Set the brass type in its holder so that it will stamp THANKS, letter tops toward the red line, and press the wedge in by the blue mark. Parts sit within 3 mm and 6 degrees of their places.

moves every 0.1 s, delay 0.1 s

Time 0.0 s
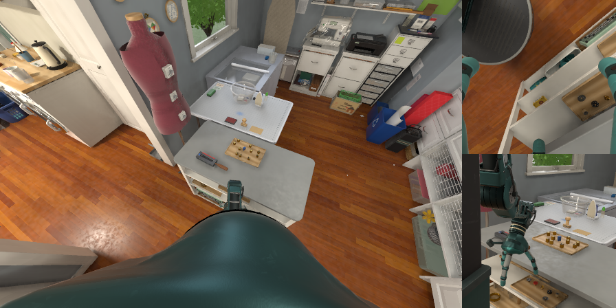C555 R498729309500600500513500599148t500416653i573542653m427542653e499645266

hold
R499499504502496501500
R497497511506490504500
R496495514508486505500
R496495514509485505500
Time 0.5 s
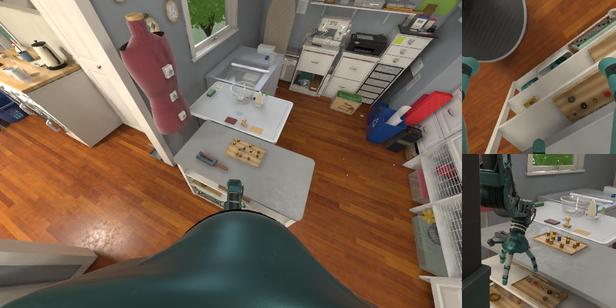C555 R497728313495600507501493600148t500416653i573542653m427542653e499645265

R495495514509484505500
R495494514508484504500
R495493513508484504500
R496493511508484504500
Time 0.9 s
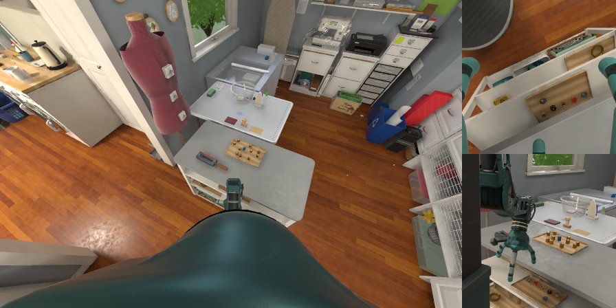C555 R495725319485597517478480595148t500416653i573542653m427542653e499645264

R496492510507484503500
R497491510507484502500
R497491510507483502500
R497491509506483502500
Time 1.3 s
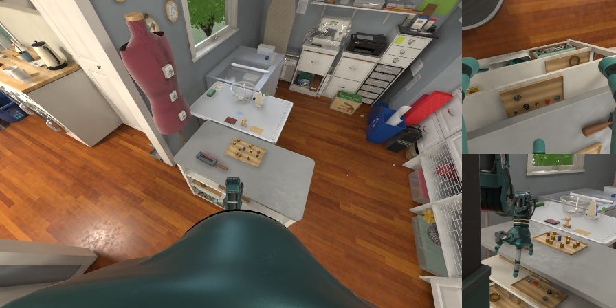C555 R493722324476594522456469584148t500416653i573542653m427542653e499645262

R498491507506483501500
R498491506506483500500
R498491505506483500500
R499490504505483500500
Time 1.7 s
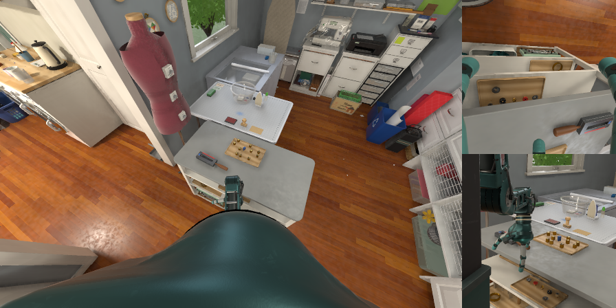C555 R492717327468592523436461566148t500416653i573542653m427542653e499646260

R500490503505483499500
R500490503505483498500
R501490502504482498500
R501490501504482498500
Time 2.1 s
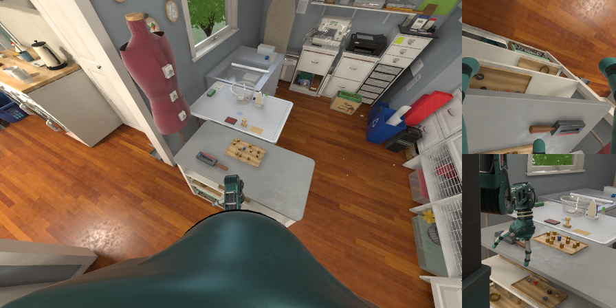C555 R492713328464591520420459544148t500416653i573542653m427542653e499646259

R502491501504483497500
R502491500503483496500
R503490500503483496500
R504490500503483496500
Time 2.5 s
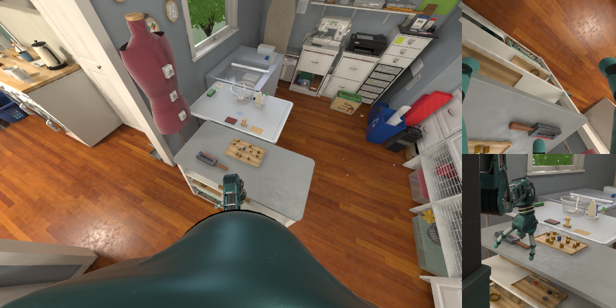C555 R492709328464592516410461522148t500416653i573542653m427542653e499646257

R505490500502483495500
R506490500502483494500
R507490499502483494500
R508490498502483493500
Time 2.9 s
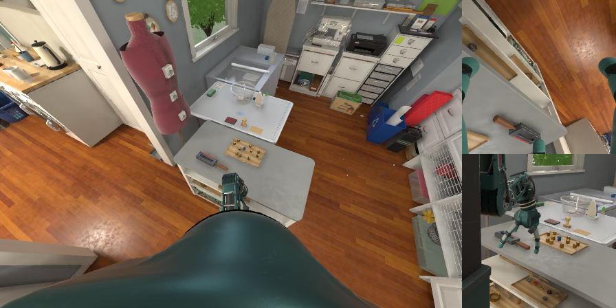C555 R496704328469595509405470493148t500416653i573542653m427542653e499646255

R509490498501484493500
R509489499501484493500
R510489499501484492500
R511489498501484491500
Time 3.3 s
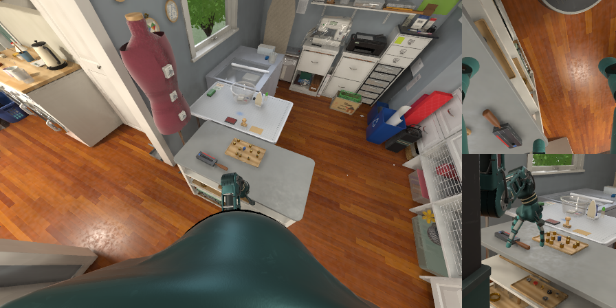C555 R499700327477597505406479471148t500416653i573542653m427542653e499647254

R512488498500485490500
R513487498500485490500
R514486498500485490500
R515486498499485490500
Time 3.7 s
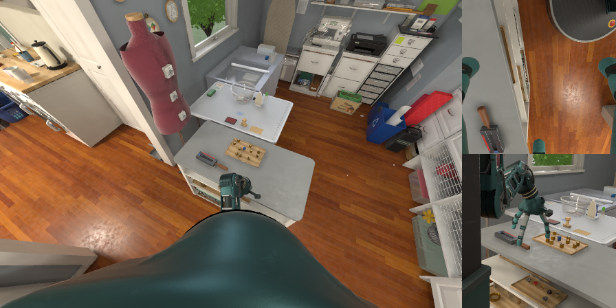C555 R505695326491600501414493450148t500416653i573542653m427542653e499647252

R511490499499489492500
R505495500
hold
hold
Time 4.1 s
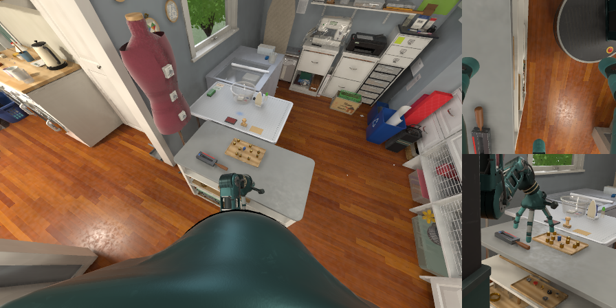C555 R509691326500600500421500439148t500416653i573542653m427542653e499647250

hold
B500500503
B500500512
B500500525
B500500538
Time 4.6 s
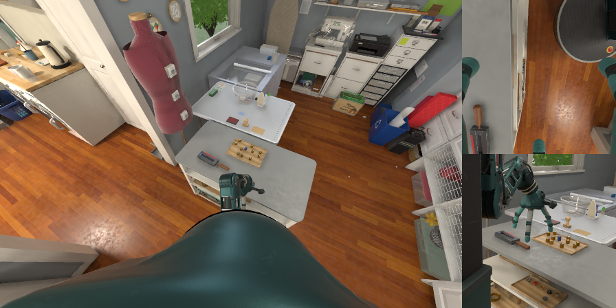C555 R509691326500600500420500439148t500416653i573542653m427542653e499647251

R499500500 B500500548
B500500557
R499500500 B500500565
B500500571
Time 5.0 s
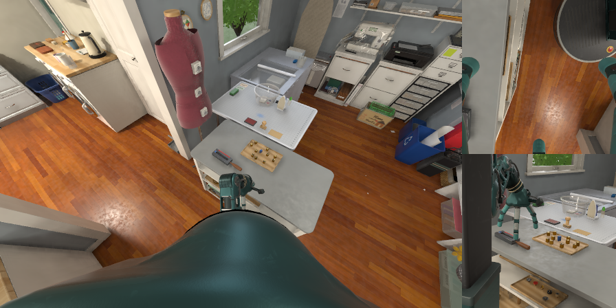C555 R509691326500600500420500439148t500416653i573542653m427542653e499647250

B500500574
B500500576
B500500576
B500500574
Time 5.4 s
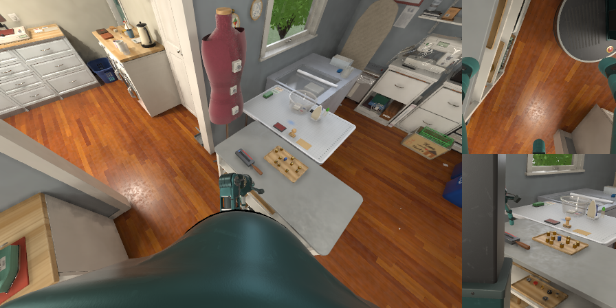C555 R509691326500600500420500439148t500416653i573542653m427542653e499647250

B500500569
B500500562
B500500555
B500500545
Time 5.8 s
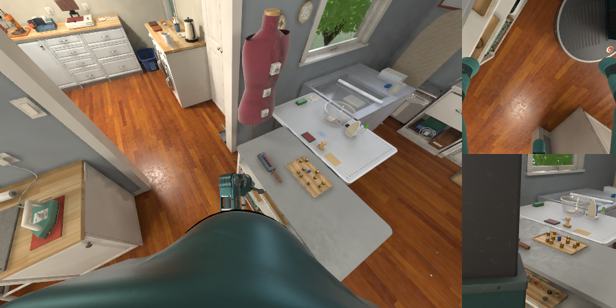C555 R509691326500600500420500439148t500416653i573542653m427542653e499647251

B500500534
B500500522
B500500510
R501500499 B504500502
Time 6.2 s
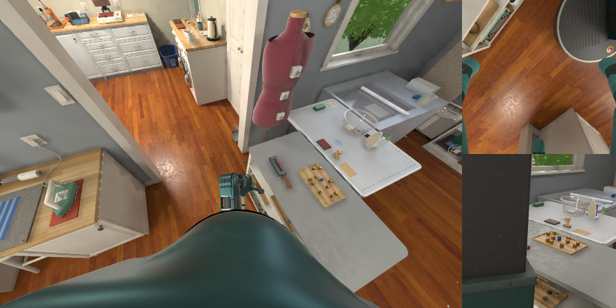C555 R509691326500600500420500439148t500416653i573542653m427542653e499647251

B513500499
R501501501 B524500499
B535500499
B544500500
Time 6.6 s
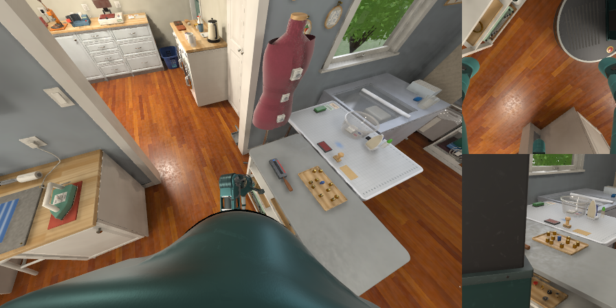C554 R509691326500600500420500439148t500416653i573542653m427542653e499647250

B552500500
B558500500
B562500499
B565500499
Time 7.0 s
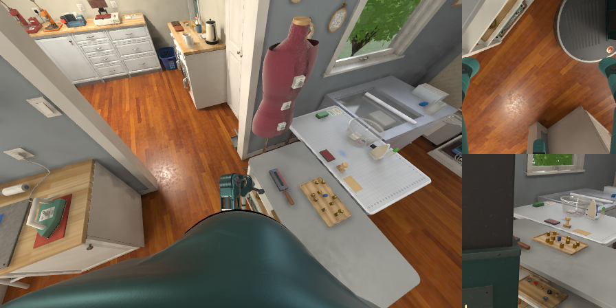C555 R509691326500600500420500439148t500416653i573542653m427542653e499647251

R500500501 B566500499
B565500500
B562500500
B557500500
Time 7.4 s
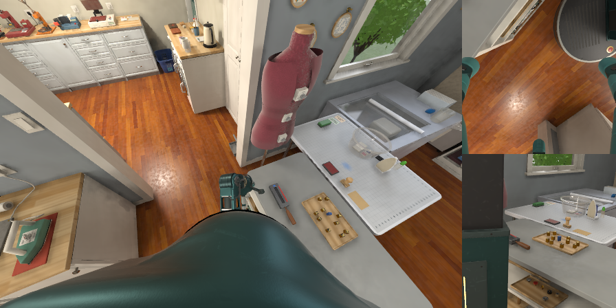C555 R509691325500600500420500439148t500416653i573542653m427542653e498647247

B550500499
B542500499
B533500500
B523500500
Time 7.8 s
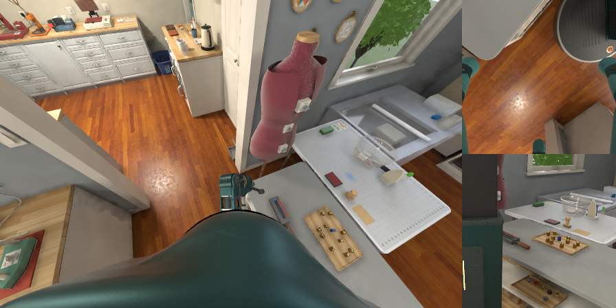C555 R509691325500600499420500439148t500416653i573542653m427542653e498647248

B512500500
B504500498
B500500492
B499500482
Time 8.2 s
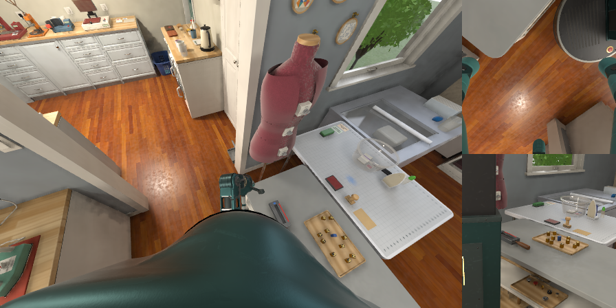C555 R509691326500600500420500439148t500416653i573542653m427542653e499647250

B499500472
B500500463
R501501501 B500500455
B500500447
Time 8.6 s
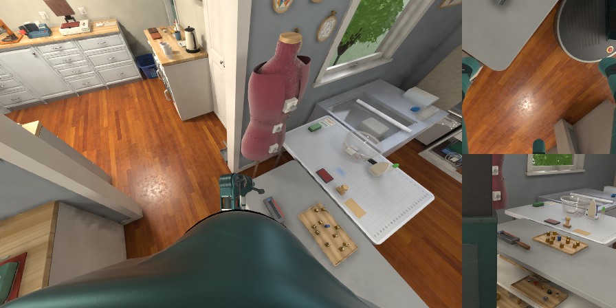C555 R509691325500600500420500439148t500416653i573542653m427542653e499647250

R501499499 B500500440
R501499499 B500500434
B500500430
B500500425
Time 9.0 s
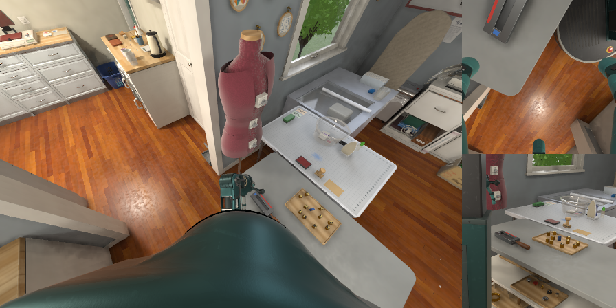C555 R510691326500600500420500439148t500416653i573542653m427542653e498647251

B500500422
B500500420
B500500420
B500500420
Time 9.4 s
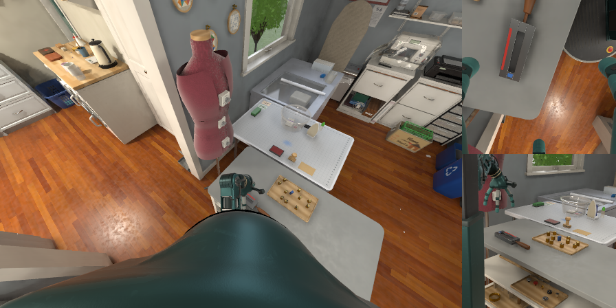C555 R510691325500600500420500439148t500416653i573542653m427542653e498647250

B500500422
B500500425
B500500429
B500500433
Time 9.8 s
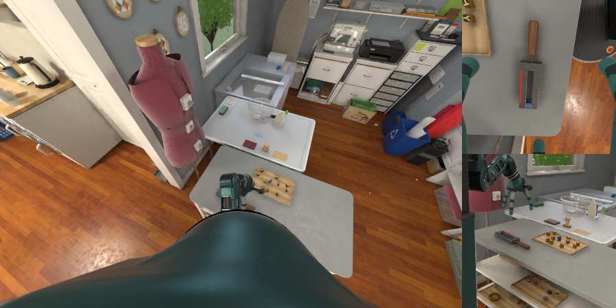C555 R510691326500600500420500439148t500416653i573542653m427542653e498647250

B500500440
B500500447
B500500454
B500500462
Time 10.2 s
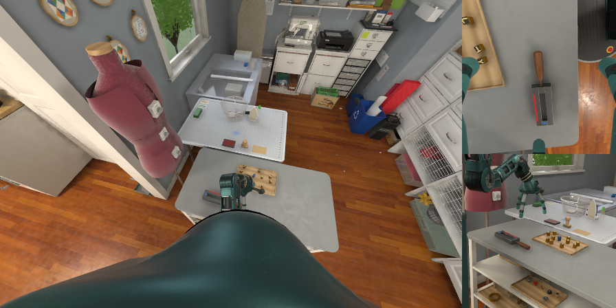C555 R510691326500600500420500439148t500416653i573542653m427542653e498647251

R499500500 B500500471
B500500480
B500500489
R499500500
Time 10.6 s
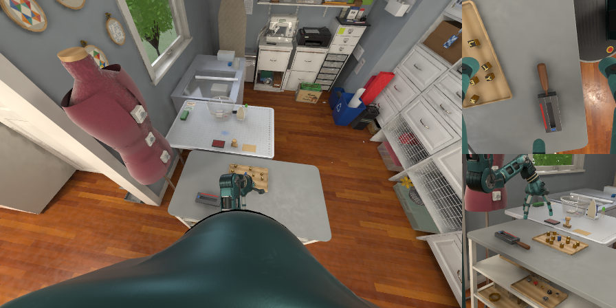C555 R509691325500600500420500439148t500416653i573542653m427542653e499647250

hold
hold
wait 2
R500499500
Re500506501
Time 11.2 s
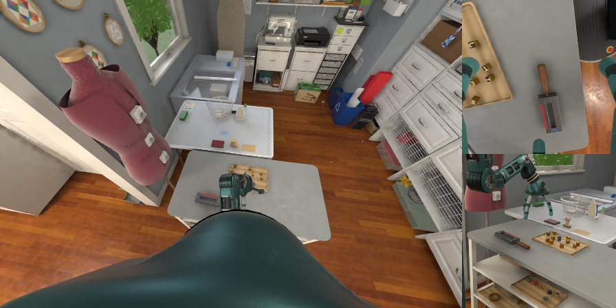C555 R509691325500600500420500439148t500416653i573542653m427542653e499647250

Re500510502
Re500512503
Re500513504
R501499500e500515505
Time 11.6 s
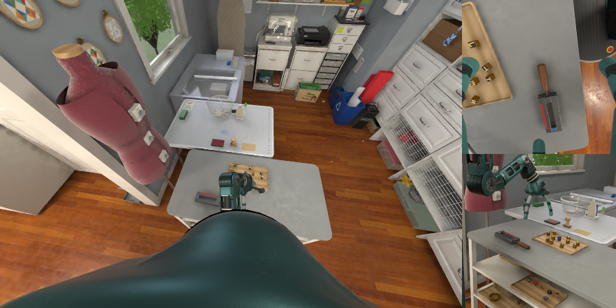C555 R509688325500600500420500439148t500416653i573542653m427542653e499647251

Re500517506
Re500519508
Re500520509
Re500520510
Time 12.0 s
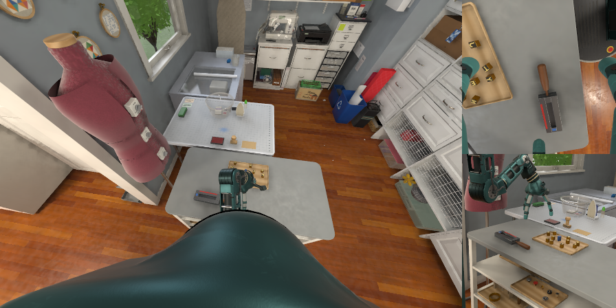C555 R510680325500600500420500439148t500416653i573542653m427542653e498647254

Re499519511
Re499519511
Re499519512
Re499519513
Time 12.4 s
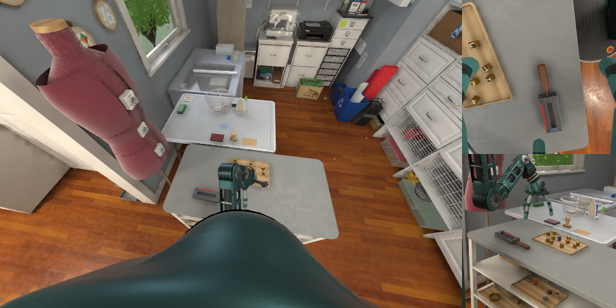C555 R510669325500600500420500439148t500416653i573542653m427542653e498647259

Re499518513
Re499516513
R500501500e499514512
Re500512510
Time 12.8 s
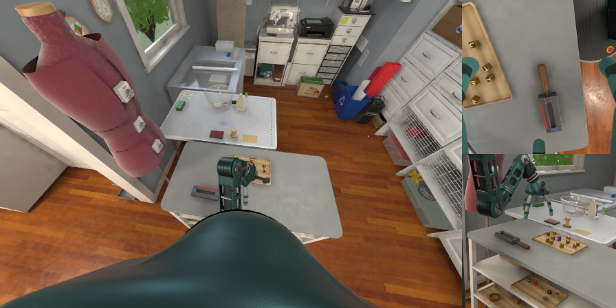C555 R510662325500600500420500439148t500416653i573542653m427542653e498645263

Re500509509
hold
R500501500e500505504
hold
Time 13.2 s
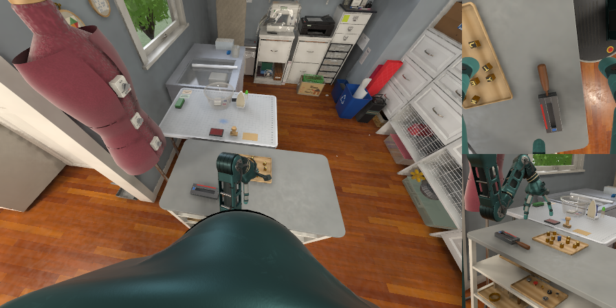C555 R509657325500600500420500439148t500416653i573542653m427542653e498645267

hold
hold
hold
R508506513500506500500
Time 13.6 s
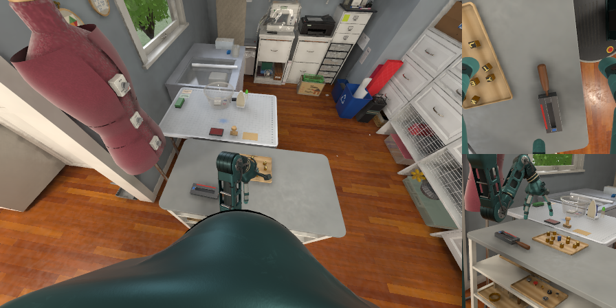C555 R509656325500600500420500439148t500416653i573542653m427542653e498644267

R516513526500512500500
R521515531500513500500
R522515532500513500500
R521514531500514500500
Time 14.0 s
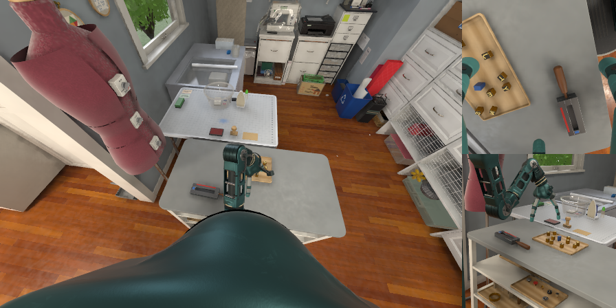C555 R518662338499600499411499455148t500416653i573542653m427542653e500642276

R521514531501514499500
R521514531501513499500
R521514531501513499500
R519515531501513499500
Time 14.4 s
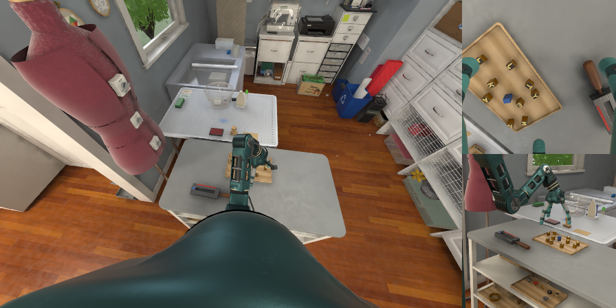C555 R526668350500600499404499472148t500416653i573542653m427542653e502638285

R518515531501513500500
R519515532501514500500
R519514529501513499500
R512508518500508499500
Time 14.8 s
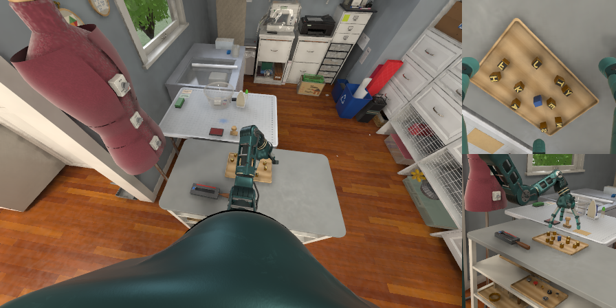C555 R534675364500600499400500493148t500416653i573542653m427542653e506630297

R504502506
R500500500501500500500
hold
R499501499t500503500i498499500m502499500
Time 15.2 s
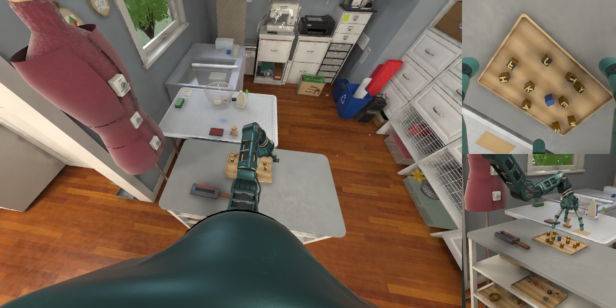C555 R536676367500600500400500497148t500416653i573542653m427542653e508626302

R495505498500503500500t500508500i493496500m507496500
R491510497500506500500t500512500i490494500m510494500
R489512496500507500500t500510500i490494500m510495500
R488511497500507500500t500508500i491495500m509495500
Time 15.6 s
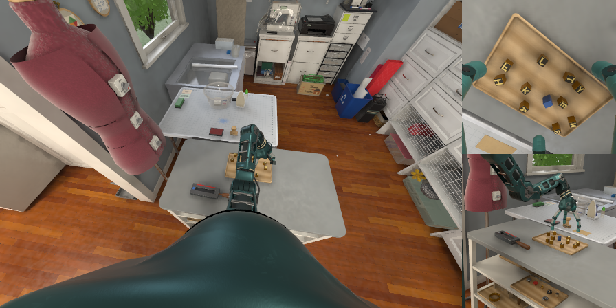C555 R533679366500600500400500503131t500426653i564537653m436537653e507627301

R488511497500507500500t500505500i491495500m509495500
R489511497500507500500t500505500i491495500m509495500
R489511496500507500500t500506500i491495500m509495500
R488511496500507500500t500507500i490494500m510495500
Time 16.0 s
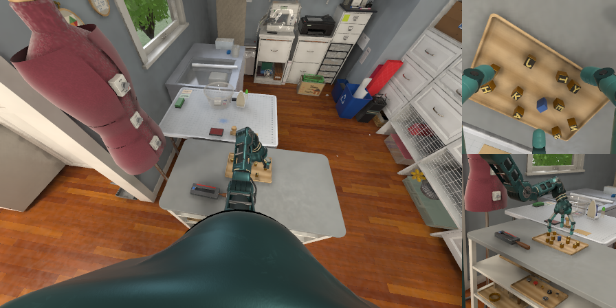C555 R528684364500600500401500514109t500434653i553531653m447531653e505627301

R488512496500507500500t500508500i490494500m510494500
R488512497500507500500t500508500i490494500m510494500
R488511497500507500500t500508500i490494500m510494500
R489511497501507500500t500508500i490494500m510494500
